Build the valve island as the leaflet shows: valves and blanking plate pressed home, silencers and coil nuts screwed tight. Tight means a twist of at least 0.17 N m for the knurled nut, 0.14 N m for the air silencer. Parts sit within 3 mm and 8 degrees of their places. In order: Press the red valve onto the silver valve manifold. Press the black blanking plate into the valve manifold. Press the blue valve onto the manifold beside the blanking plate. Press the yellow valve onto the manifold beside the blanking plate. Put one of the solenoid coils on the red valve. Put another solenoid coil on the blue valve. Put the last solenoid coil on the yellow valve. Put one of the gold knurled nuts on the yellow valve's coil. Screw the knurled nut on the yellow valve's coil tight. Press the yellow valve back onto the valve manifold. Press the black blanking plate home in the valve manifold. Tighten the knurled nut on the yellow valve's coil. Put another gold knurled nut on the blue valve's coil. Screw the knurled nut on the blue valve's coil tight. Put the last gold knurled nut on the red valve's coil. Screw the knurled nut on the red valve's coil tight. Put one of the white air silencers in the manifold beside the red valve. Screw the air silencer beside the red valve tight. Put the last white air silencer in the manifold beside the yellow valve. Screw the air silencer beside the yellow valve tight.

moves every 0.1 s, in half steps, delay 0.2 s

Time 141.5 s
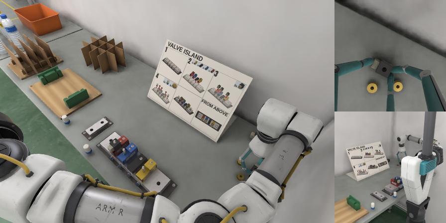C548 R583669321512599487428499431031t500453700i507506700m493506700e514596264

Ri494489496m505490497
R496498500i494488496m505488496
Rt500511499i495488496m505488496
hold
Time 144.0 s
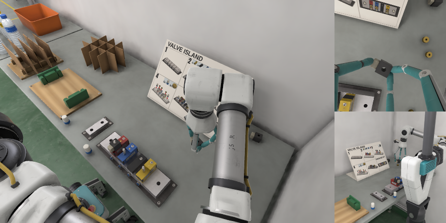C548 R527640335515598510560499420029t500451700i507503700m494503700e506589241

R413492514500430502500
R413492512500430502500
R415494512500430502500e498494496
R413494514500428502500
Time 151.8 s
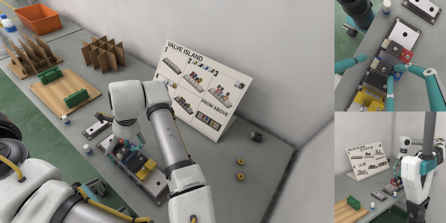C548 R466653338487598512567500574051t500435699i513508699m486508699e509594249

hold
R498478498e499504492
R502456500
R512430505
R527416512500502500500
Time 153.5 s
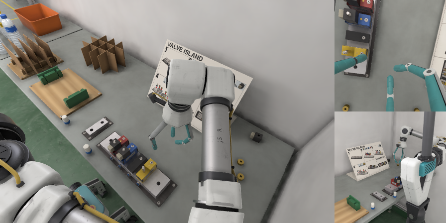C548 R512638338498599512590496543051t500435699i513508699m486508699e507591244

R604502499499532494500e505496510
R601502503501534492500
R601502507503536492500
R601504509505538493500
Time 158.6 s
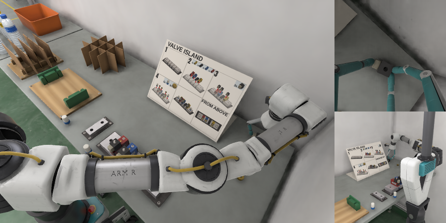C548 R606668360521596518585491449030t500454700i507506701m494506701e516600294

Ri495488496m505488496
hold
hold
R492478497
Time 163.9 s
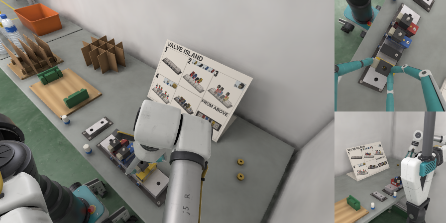C548 R485641321487596525568491573029t500451700i506503700m494503700e485584216

R498502500
R498504500
hold
R496504500
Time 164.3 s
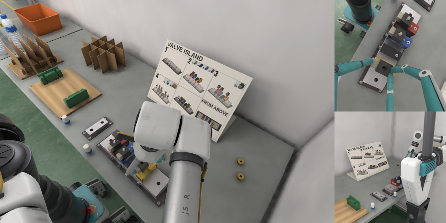C548 R485642321487596525568491573029t500451700i506503700m494503700e485584216

R496504500
R496506500
R496506502
R496508500
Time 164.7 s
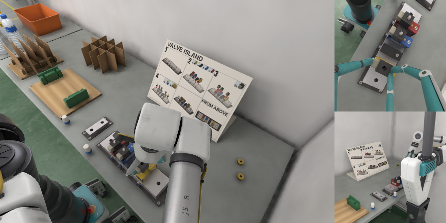C548 R485643321487596525568491573029t500451700i506503700m494503700e485584216

R498508500
R498510500
R498508500
R496508500
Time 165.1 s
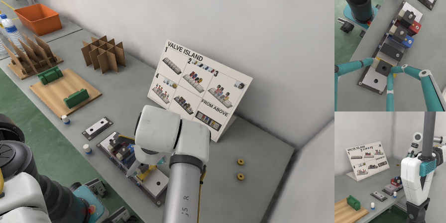C548 R485645321487596525568491573029t500451700i506503700m494503700e485583216

R496508500
R496508500
R496508500
R496508500
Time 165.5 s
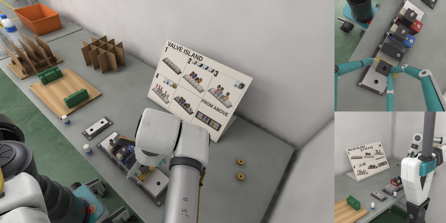C548 R485647321487596525568491573029t500451700i506503700m494503700e485583215

R496508500
R496508500
R496508500
R496508500
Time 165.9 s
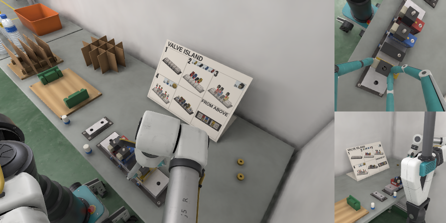C548 R485649321487596525568491573029t500451700i506503700m494503700e485583215

R496508500
R496508500
R496510500
R496510500
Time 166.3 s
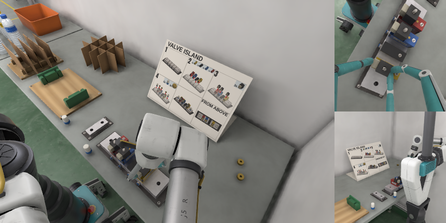C548 R485651321487596525568491573029t500451700i506503700m494503700e485583215

R496496500
R496496500
hold
hold
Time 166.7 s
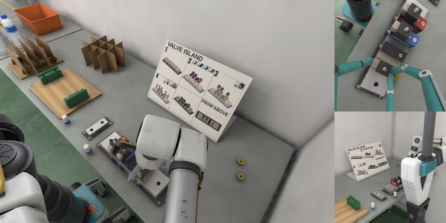C548 R485652321487596525568491573028t500451700i506503699m494503700e485583215

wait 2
Rt500497500i504502500m496502500
Rt500488500i504502499m496502499
Rt500488500i504502499m496502499
Rt500490499i505502499m495502499
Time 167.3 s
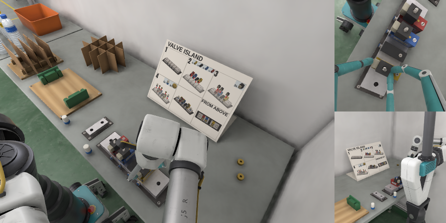C548 R485652321487596525568491573032t500449700i507504699m493504699e485583215

Rt500499500i506502501m495502501
Rt500503500i503501501m498501501
Ri500500501
hold
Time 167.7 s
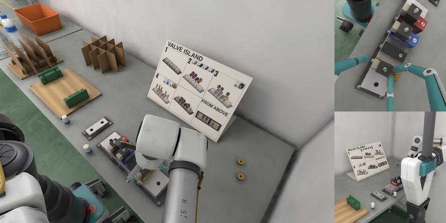C548 R485652321487596525568491573048t500439699i514507699m487507699e485583215

Rt500501500
Ri500501500m499501500
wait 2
R498484500
R500470498
R503454494498502498500
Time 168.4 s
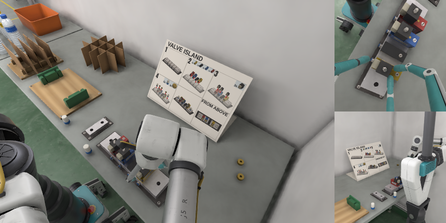C548 R485651321487596525568491573046t500442699i513508700m487508699e485583215

R507446489496506498500
R509450487492516499500
R513460487488528499500
R516470482484534499500
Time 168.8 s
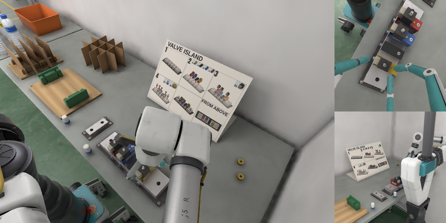C548 R486643319488597523571492570046t500442699i513508700m487508699e484583215

R520476478484536499500
R524480474484536499500
R523484470484536499500
R524488472486530499500
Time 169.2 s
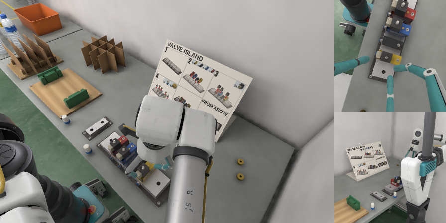C548 R491639315492598516584498554046t500442699i513508700m487508699e486583217

R520494476488524499500
hold
R503498494
hold
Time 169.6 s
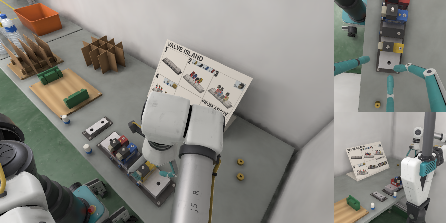C548 R495638310495599510592501540046t500442699i513508700m487508699e486583217

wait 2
Ri501500500
Rt500494501i511506503m490506503
Rt500482502i531518506m469518506
Rt500476502i546526504m454526504
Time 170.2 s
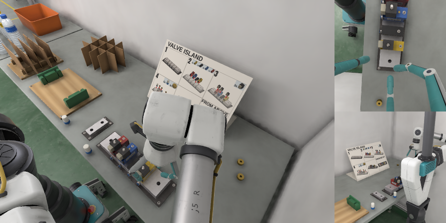C548 R495638310495599510592501540052t500440700i516509700m484509700e486583217

Rt500476500i547527499m453527499
Rt500485499i536521495m464521495
Rt500488498i523514495m477513495
hold
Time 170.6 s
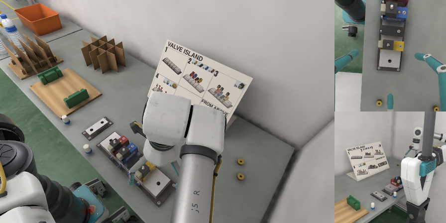C548 R495638310495599510592501540158t500410701i572542703m428542703e486583217

hold
R503496494498508500500t500502500i499499499m501500499
R511496485498516500500t500509500i493496499m506496499
R522498474496528498500t500512500i491494500m509495500
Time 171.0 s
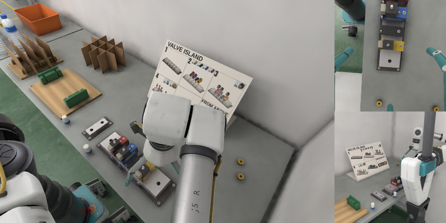C548 R495638310495599509592501539175t500404700i582548700m418547700e486583217

R529500465496536498500t500511500i490494500m510494500
R535502461494540499500t500511500i490494500m510494500e470492475
R538506458494542499500t500511500i491495500m510495500
R538508456494542499500t500511500i491495500m510495500
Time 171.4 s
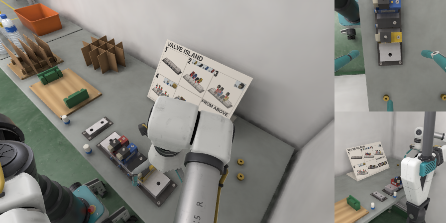C548 R501638304497600508598502520147t500420700i569540700m431540700e482581214

R536510455494542499500t500511500i490494500m510494500
R536510453494542499500t500511500i490494500m510494500
R536512455494542499500t500511500i490494500m510494500
R538514456494542499500t500511500i490494500m510494500
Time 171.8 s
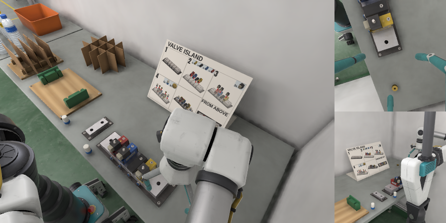C548 R508640296499600505600502494117t500435700i557533700m444532700e477579210

R536516457494542499500t500511500i490494500m510494500
R538516452494542499500t500511500i490494500m510494500
R538520450494542499500t500512500i490494500m510494500e481494486
R538524448496540498500t500512500i490494500m510494500
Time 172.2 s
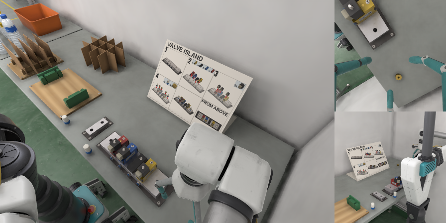C548 R515644288500600501595501468087t500450700i544525700m457525700e474576208

R537534446498538498500t500512500i489494500m511494500
R534544449500536500500t500513500i489494500m511494500
R530550455500536500500t500501500i495497500m505497500
R521560470500530498500t500506498i493496498m507496498
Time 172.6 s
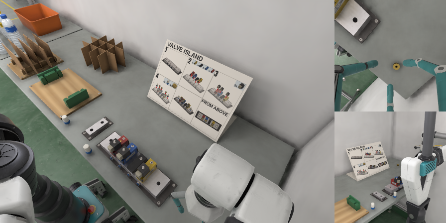C548 R522650278500600499584500446056t500467700i530517700m470517700e470575206

R513564483500522498500t500504500i498499500m502499500
R503558492500514498500t500503499i496498499m503498499
R500544498t500508499i489494498m511494498
R498524500t500501500i499500500m501499500e502510500
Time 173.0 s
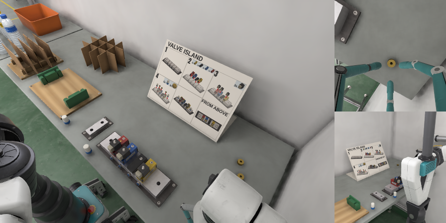C548 R526661274499600499575500434045t500471699i525515699m475514699e470574206

Rt500507499i494496499m506496499
Rt500497501i505503502m495503502
hold
R496498500
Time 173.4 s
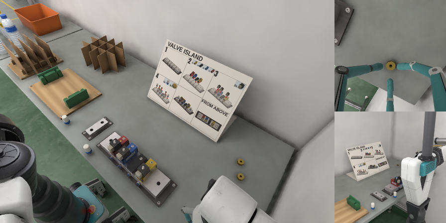C548 R526664274500600500574500433032t500477698i519511698m481511698e470576206

hold
R496502500
R498504502
R498508502
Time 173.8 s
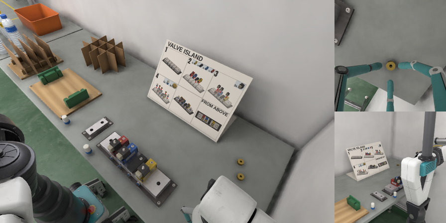C548 R526665274500600500574500433042t500473699i524514700m477514700e470576206

R498508502
R496510502
R496510502
R498512502
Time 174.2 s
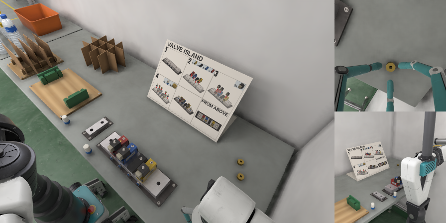C548 R526667274500600499574500433042t500473699i524514700m477514700e470576206

R500510502
R500510502
R498510500
R498510500
